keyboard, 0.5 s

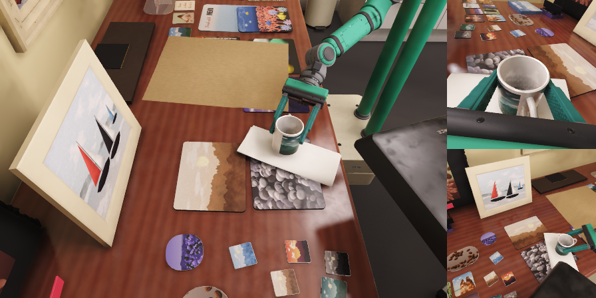R 187 717 662, -42 43 -80, -89 0 46, 81. Camera 799, 0 76 65, 100 0 0

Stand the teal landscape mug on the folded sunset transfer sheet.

> d1 f6 w1 x10
